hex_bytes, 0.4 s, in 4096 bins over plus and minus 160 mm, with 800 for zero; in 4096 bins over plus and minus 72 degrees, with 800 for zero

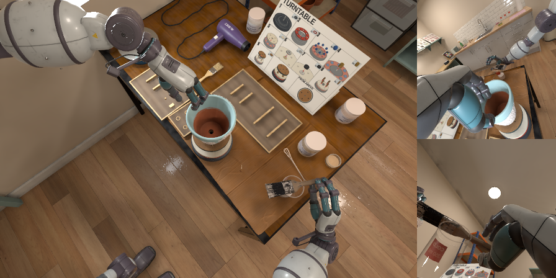R 368 812 123, -15 -5 99, 10 -99 -3, 39, tips 21 28 153, 34 88 155, 9 88 155. L -75 623 353, 13 99 -5, -91 14 39, 38, tips 21 -29 153, 34 -87 155, 9 -87 154. Base. Camera 1695, -1 94 34, 100 1 0

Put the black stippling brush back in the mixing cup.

80981C6278127F18029C17FB7D980080181C80080181C8018F98896F28008008009F77FE8197FF8007E57FE8017EE801800800800
